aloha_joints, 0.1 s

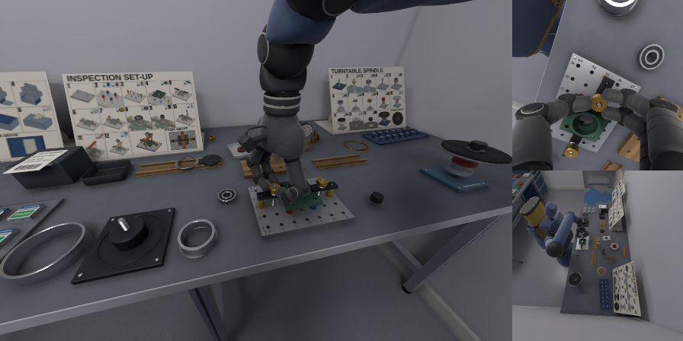R joints 137 33 -91 137 -76 44 167, 434 -66 60, 0 0 -100, 85 53 0, 14, tips 0 -20 158, 15 16 160, -15 17 160. Torso joints 283. Base. Head -3 34. Camera 142 -8 317, 83 -4 -56, -5 -100 0
[2.384, 0.568, -1.590, 2.385, -1.318, 0.764, 2.918, 0.09, 0.000, -0.020, 0.158, 0.015, 0.016, 0.160, -0.015, 0.017, 0.160, 0.283, 0.000, 0.000, 0.000, -0.053, 0.594]

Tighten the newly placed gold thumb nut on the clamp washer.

[2.383, 0.568, -1.590, 2.385, -1.318, 0.764, 2.917, 0.00, 0.000, -0.014, 0.155, 0.015, 0.012, 0.158, -0.015, 0.012, 0.158, 0.283, 0.000, 0.000, 0.000, -0.053, 0.594]
